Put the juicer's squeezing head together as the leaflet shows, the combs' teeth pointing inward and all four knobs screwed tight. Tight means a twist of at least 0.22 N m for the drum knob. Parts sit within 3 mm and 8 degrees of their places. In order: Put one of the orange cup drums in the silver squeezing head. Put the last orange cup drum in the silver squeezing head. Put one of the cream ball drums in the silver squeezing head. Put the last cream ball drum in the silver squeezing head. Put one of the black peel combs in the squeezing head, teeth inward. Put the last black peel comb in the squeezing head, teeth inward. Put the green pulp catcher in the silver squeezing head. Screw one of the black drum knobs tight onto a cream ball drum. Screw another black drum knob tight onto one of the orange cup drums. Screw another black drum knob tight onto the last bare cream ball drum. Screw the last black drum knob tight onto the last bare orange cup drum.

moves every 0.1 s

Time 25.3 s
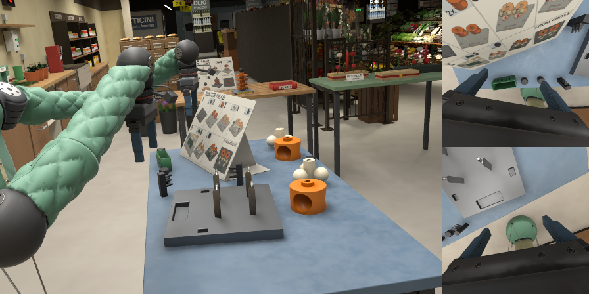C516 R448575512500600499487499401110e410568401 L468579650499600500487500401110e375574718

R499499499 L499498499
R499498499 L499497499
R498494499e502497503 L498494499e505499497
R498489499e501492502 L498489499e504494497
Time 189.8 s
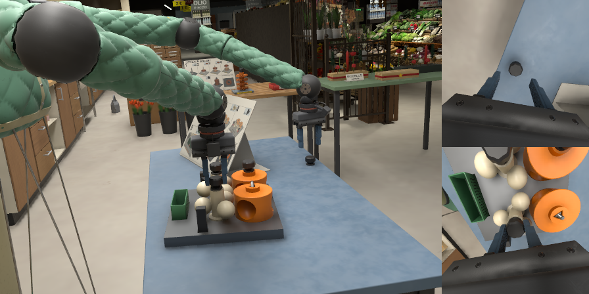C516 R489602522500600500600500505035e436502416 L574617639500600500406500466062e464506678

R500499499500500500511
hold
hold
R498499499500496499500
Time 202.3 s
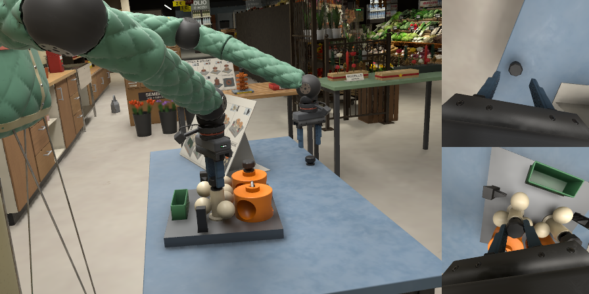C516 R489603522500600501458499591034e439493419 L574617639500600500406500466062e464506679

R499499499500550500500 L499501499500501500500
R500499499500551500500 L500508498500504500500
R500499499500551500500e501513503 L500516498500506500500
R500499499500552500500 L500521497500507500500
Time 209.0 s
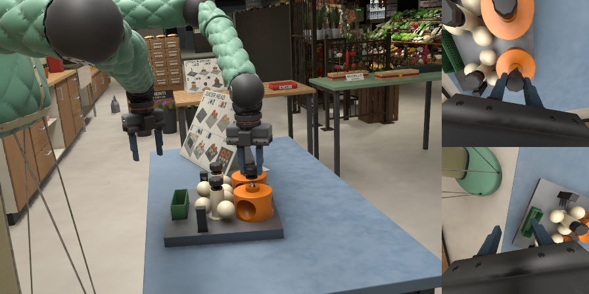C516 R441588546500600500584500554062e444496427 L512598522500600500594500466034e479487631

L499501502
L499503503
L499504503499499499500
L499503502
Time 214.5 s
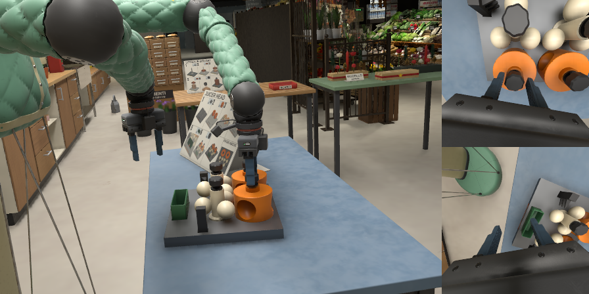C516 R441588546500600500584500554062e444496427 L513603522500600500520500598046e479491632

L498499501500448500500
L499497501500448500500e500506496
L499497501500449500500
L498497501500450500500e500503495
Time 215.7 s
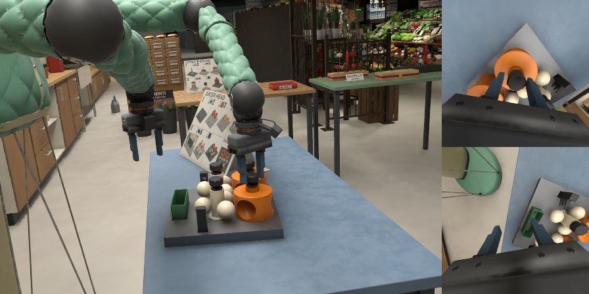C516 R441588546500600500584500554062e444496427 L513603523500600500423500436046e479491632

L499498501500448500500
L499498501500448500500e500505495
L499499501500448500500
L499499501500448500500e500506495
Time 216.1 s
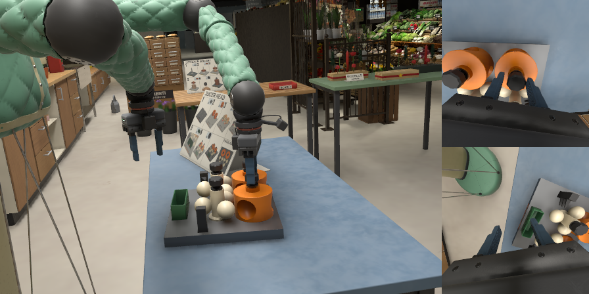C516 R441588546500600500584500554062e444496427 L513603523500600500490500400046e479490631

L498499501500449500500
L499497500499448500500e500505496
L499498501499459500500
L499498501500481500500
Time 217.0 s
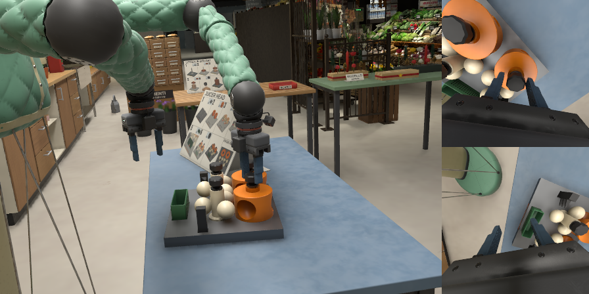C516 R441588546500600500584500554062e444496427 L513603523499600500553500415037e479490631

hold
hold
L498498501500511499495
L498498501500532500500e500507495
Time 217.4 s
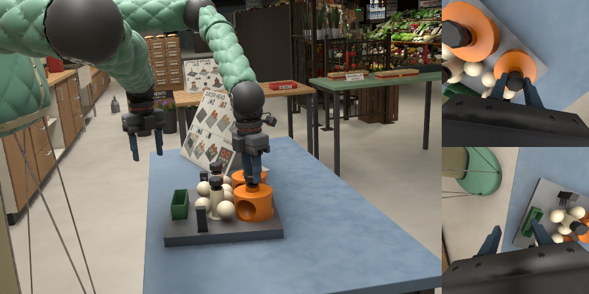C516 R441588546500600500584500554062e444496427 L513603523500600500541500409034e479490632

L498498501500547500500
L498498501500551500500e500506495
L497498501500552500500
L497498502500552500500e500507496
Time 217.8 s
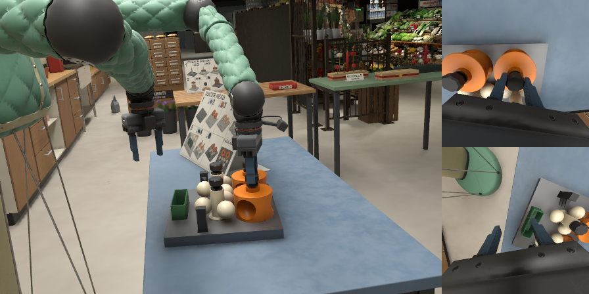C516 R441588546500600500584500554062e444496427 L514603522500600500467500406034e479490631

L497498502500553500500
L497498503501552500500e500507495
L498498503501552500500
L498498503501552500500e500507495
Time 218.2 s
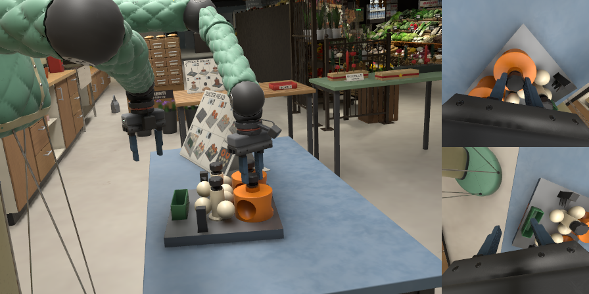C516 R441588546500600500584500554062e444496427 L513603522500600500410500457034e479491632

L498498503501552500500
L499498503501551500500e500505494
L499498503501551500500
L499498503501552500500e500507494
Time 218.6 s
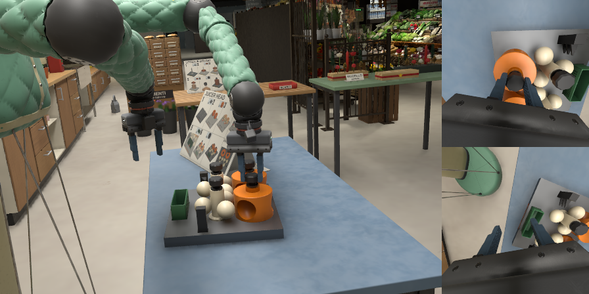C516 R441588546500600500584500554062e444496427 L513603521500600500406500533034e479491632

L500498503500551500500
L500498503500552499500e500505496
L500499503500552499500
L500499503501553499500e500507495
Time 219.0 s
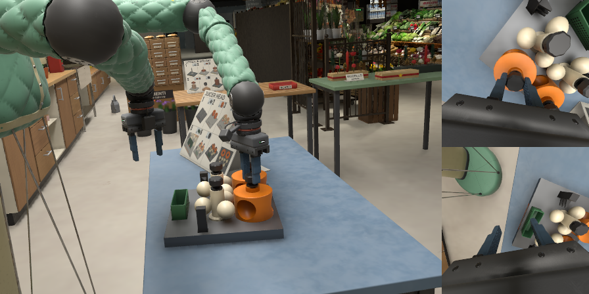C516 R441588546500600500584500554062e444496427 L512603522500600500448500586034e479492632

L500499502500552499500e500506495
L500499502500552499500
L501499502500552499500e500505495
L501499501500551499500
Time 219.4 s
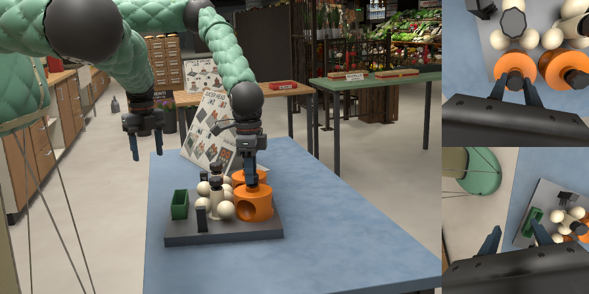C516 R441588546500600500584500554062e444496427 L512603522500600500524500597034e479491632

L501499501500551499500e500505495
L500499501500551499500
L500499501500541499500
L500499500500519500500
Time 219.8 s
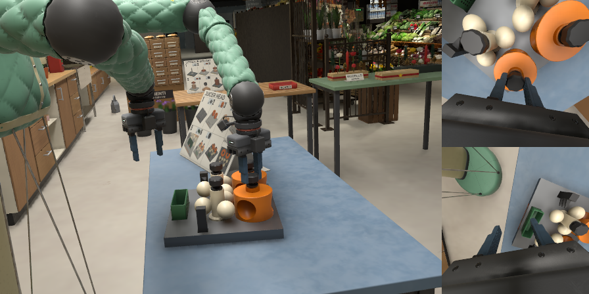C516 R441588546500600500584500554062e444496427 L512603523500600500583500555034e479492632

L500499500500505500500
hold
hold
L500499500500500499514
L500499500500500499512
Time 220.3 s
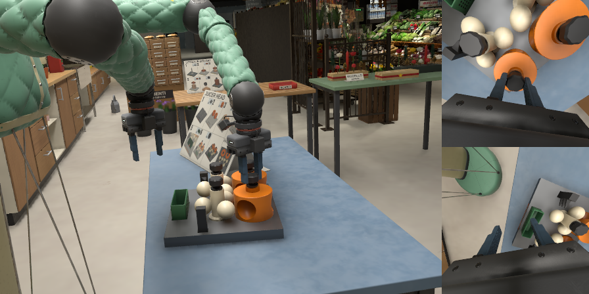C516 R441588546500600500584500554062e444496427 L512603523500600500584500554036e479492632

hold
hold
L498498501499489500500e500503496
L498498501499468500500
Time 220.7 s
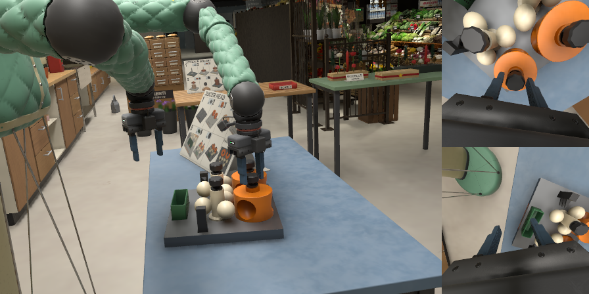C516 R441588546500600500584500554062e444496427 L512603522500600499576500565046e479491632

L499498501500453500500e500506495
L499499501500448500500
L499498501500448500500e500505495
L499499501500449500500
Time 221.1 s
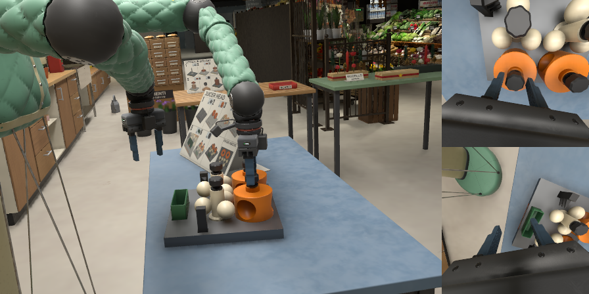C516 R441588546500600500584500554062e444496427 L512603522500600500508500600046e479491632

L499498501500450500500e500507495
L499499501500449500500
L499498501500448500500e500505495
L498499501500448500500
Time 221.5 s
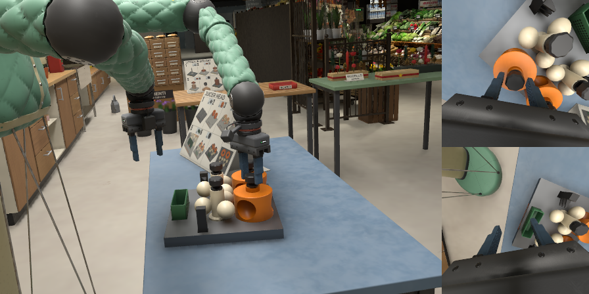C516 R441588546500600500584500554062e444496427 L513603522500600500436500577046e479491632

L499498501500448500500e500504495
L499498501500448500500
L499498500500449500500e500507495
L498499501500449500500
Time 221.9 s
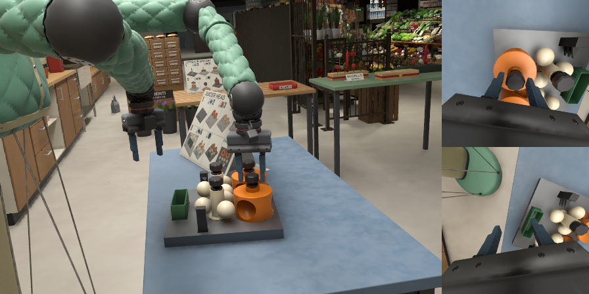C516 R441588546500600500584500554062e444496427 L513603522500600500400500509046e479491632

L499498501500449500500e500505495
L499498501500449500500
L499498500500449500500e500505494
L499499500500449500500
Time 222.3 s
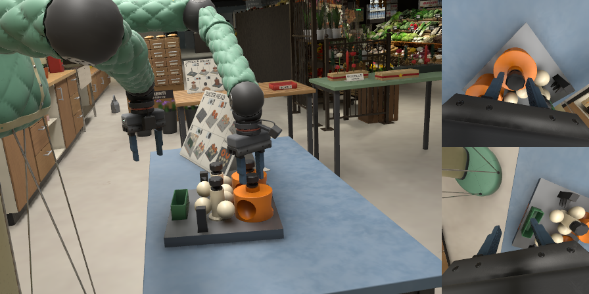C516 R441588546500600500584500554062e444496427 L513603522500600500424500435046e479491631

L499498500500449500500e500507495
L499499501499449500500
L499498501499449500500e500504496
L499498501500449500500
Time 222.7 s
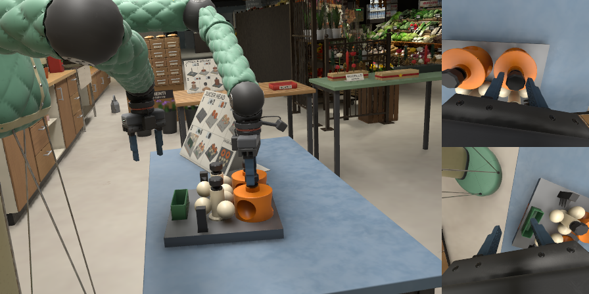C516 R441588546500600500584500554062e444496427 L513603523500600500492500400046e479491631

L499498501500449500500
L498499501500450500500e500506495
L499498501500461500500
L499498501500480500500
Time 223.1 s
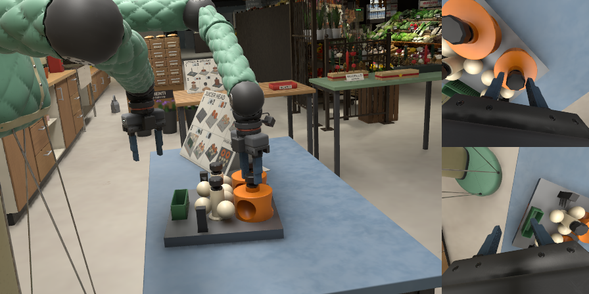C516 R441588546500600500584500554062e444496427 L513603523500600500551500414046e479490631

hold
hold
hold
L499498500500501500485
hold
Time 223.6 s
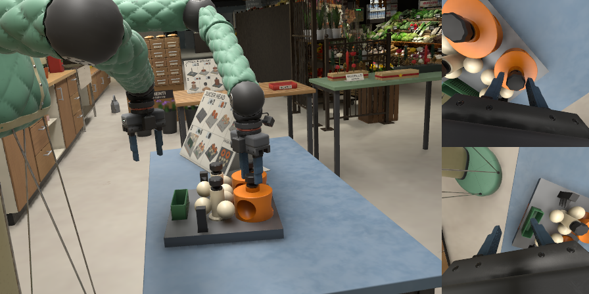C516 R441588546500600500584500554062e444496427 L513603523500600500554500416041e479491631

hold
hold
L499499502500511500495
L499499502500532500500e500508496
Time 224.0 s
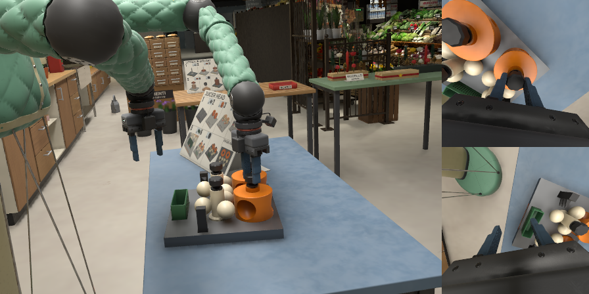C516 R441588546500600500584500554062e444496427 L513603523500600500542500409034e479491631

L499499502500547500500e500506495
L499499502500551500500
L499499502500552500500e500506495
L499499502500551500500
